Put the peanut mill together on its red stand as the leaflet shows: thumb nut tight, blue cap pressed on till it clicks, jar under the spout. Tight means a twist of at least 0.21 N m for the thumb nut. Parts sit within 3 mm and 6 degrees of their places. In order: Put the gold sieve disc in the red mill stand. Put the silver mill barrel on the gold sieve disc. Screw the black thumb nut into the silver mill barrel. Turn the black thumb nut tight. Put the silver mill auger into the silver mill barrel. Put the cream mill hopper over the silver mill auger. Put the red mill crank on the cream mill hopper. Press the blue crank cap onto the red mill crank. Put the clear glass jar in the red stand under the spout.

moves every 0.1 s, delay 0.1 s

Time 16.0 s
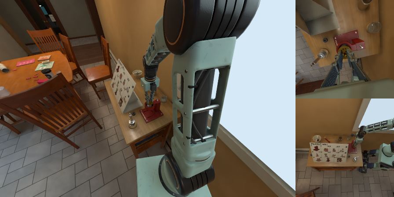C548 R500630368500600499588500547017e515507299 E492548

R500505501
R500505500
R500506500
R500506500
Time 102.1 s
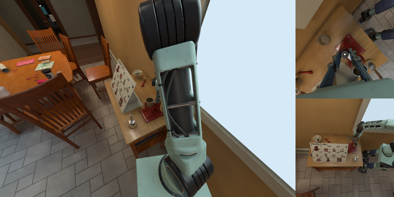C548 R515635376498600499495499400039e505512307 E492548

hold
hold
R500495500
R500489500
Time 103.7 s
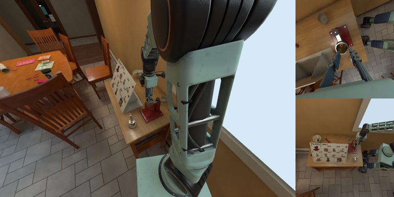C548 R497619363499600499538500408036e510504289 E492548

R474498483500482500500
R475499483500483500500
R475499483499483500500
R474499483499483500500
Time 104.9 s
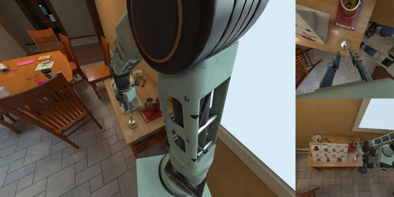C548 R468627343501600500584499446036e506504284 E492548

R501505500500500501500
R500502500
hold
hold
R500503499500500500496
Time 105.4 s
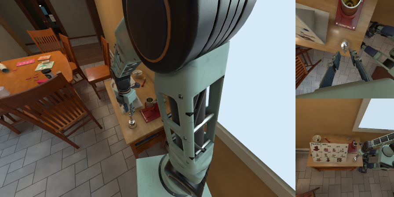C548 R468629344500600500584500446036e504505286 E492548

R500508499500500500494
R500514499
R500519500
R500521500
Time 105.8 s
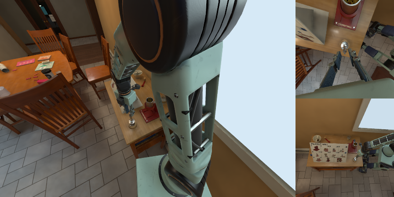C548 R468632343500600499584500446030e503505287 E492548

R500519499500500500496
R500515499
R500509500
R500504500
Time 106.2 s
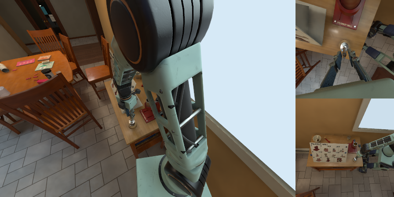C548 R468640343500600499584500446026e499508291 E492548

R500501500
hold
R500500500
R500500500500500500481
hold
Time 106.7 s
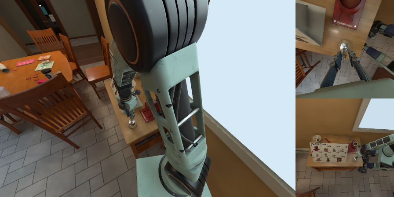C548 R468641343500600500584500446026e498508291 E492548

hold
hold
hold
hold
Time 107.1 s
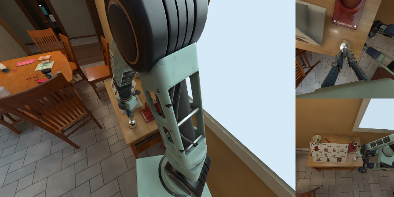C548 R468641343500600499584500446014e498508291 E492548

hold
hold
R500495500
R500490500
R500482500
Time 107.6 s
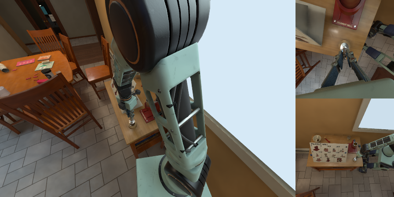C548 R468640343500600499584500446014e499508291 E492548

R500475500
R500467501
R501463501500501500500
R504461504500503500500
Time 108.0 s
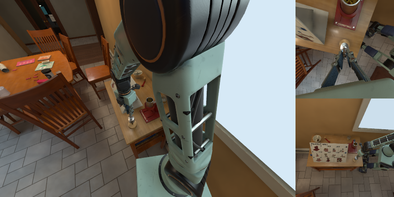C548 R468626343500600499584500445014e506504284 E492548

R507463506500504500500
R510464508500505501500
R511466508500506500500
R511465509500507500500
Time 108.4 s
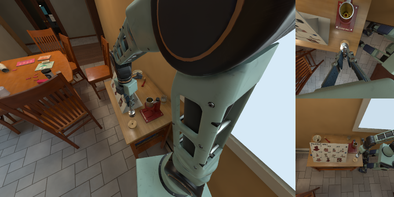C548 R471613346500600499580500440014e512502281 E492548

R511465510500506500500
R513466512500507500500
R516470513500508500500
R521479516500510500500
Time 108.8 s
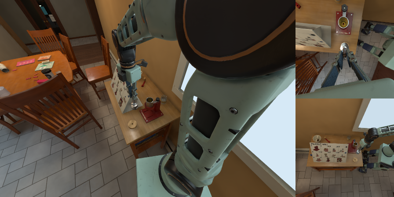C548 R477598350500600499574500432014e516501278 E492548

R526485519501512500500
R528488521501513500500
R529489522500513500500
R529492523500512500500
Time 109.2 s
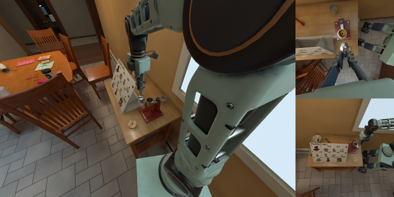C548 R488591359499600499560500420014e518501279 E492548

R528496521500511499500
R523501516500508499500
R515506511501505500500
R507509505
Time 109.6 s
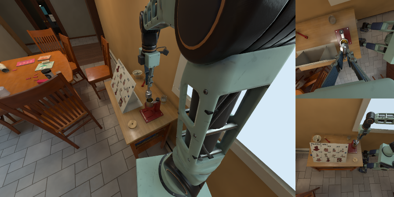C548 R499591367499600499548499412014e516502283 E492548

R502508500
R500504500500500499500
hold
R500499500
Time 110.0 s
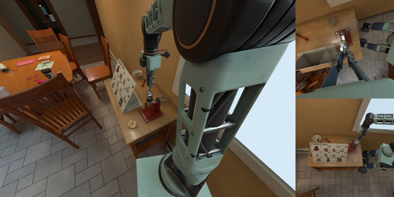C548 R500594368500600499547499412014e516502284 E492548

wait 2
R500500499
R500501499
R500502499
R499503499
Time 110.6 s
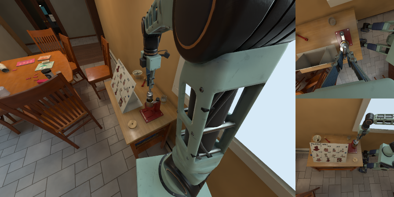C548 R500594367500600499547500412014e516502284 E492548

R499504498
R500504498
R500504499
R500504500
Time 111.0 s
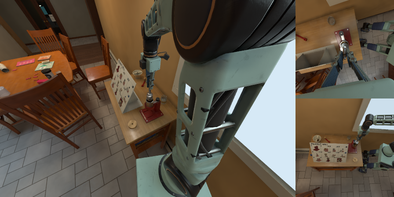C548 R500597367500600499547500412014e516502284 E492548

R500505500
R500505500
R500504500
R500504500
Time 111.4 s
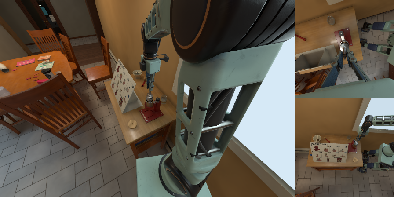C548 R500599367500600499547499412014e515502285 E492548

R500504499e496500499
R500505499
R499505500
R500505500
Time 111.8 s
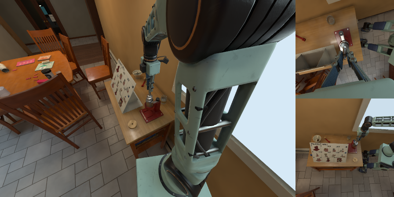C548 R500601367500600499547500412014e514503285 E492548

R500504500
R501504500
R501505500
R500505500
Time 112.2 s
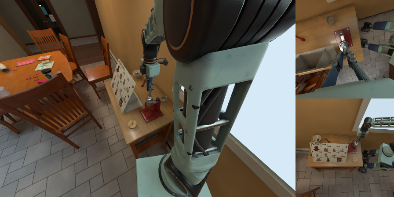C548 R500604367500600499547499412014e513503286 E492548

R500504500
R500504500
R500504500
R500504500
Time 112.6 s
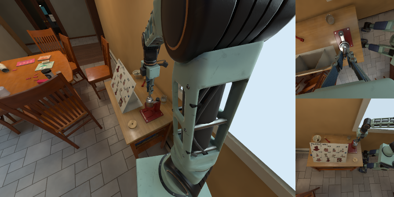C548 R500606367500600499547500412014e513503287 E492548

R500505499
R500505499
R500504500
R500504500
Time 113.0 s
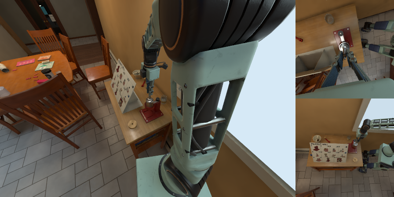C548 R500609367500600499547500412014e512504288 E492548

R500504500
R500504500
R500505500
R500505500
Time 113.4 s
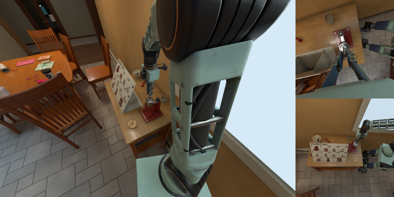C548 R500611367500600499547500412014e511504289 E492548

R500505500
R500504500
R500505500
R500499500
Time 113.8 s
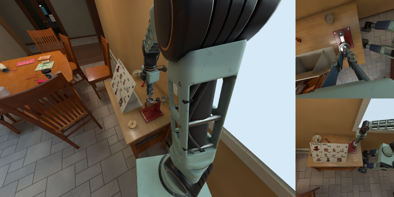C548 R500613367500600499547500412014e511504290 E492548

hold
hold
hold
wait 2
R500499500500500500516
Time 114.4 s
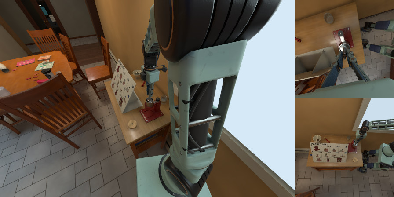C548 R500613367500600499547500412014e511504289 E492548

R500500500
hold
hold
hold
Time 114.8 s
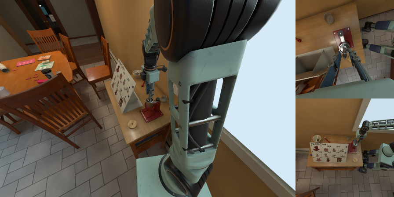C548 R500613367500600499547500412030e511504290 E492548

hold
R500495500
R500489500
R500481500
R500474499500500501503
R500467499
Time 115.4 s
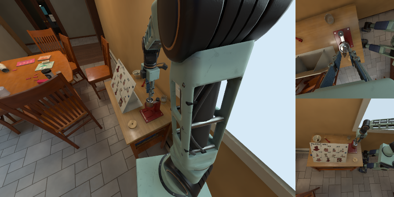C548 R500609367500600499547500412030e512503288 E492548

R500464497500498500505
R496466490500493499500
R494470484500488500504
R494476481500486500500
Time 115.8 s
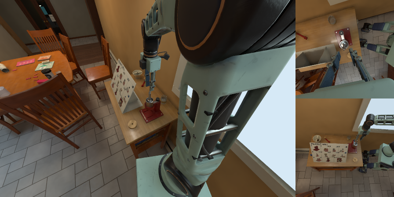C548 R499594365499600500551500414037e517502282 E492548

R494482483500487500504
R495489488499491500500
R497493492499494500500
hold
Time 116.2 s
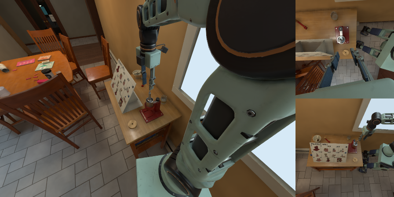C548 R497585358499600500565501424045e522500275 E492548

R500499499
hold
hold
E502500
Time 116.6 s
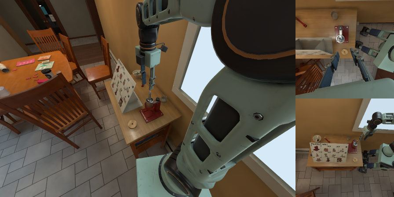C548 R496584357499600500567500426045e523500274 E492548

E517502
E544506
E578510
E609514
